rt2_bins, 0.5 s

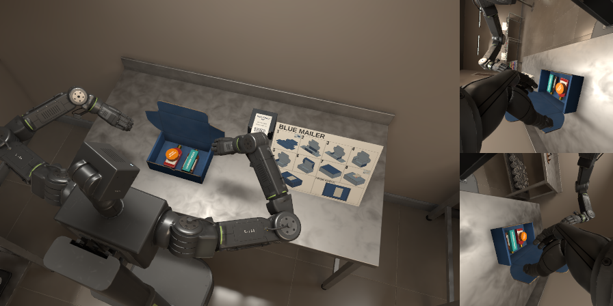R 473 -163 263, 43 25 -87, -50 87 0, 42, tips 13 12 105, 18 67 105, 3 67 105, -10 67 102, -23 69 92. L 443 267 263, 47 -19 -86, 38 93 0, 66, tips 13 0 105, 17 -79 105, 3 -79 105, -11 -79 102, -24 -79 90. Base. Camera -162 -439 1444, 46 19 -87, 37 -93 0

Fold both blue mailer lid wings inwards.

0 189 148 102 136 115 167 26 128 116 128 128 140 128 128 141 128 128 140 128 128 139 126 192 117 102 123 116 88 26 128 130 128 128 125 128 128 126 128 128 126 128 128 126 127 128 128 128
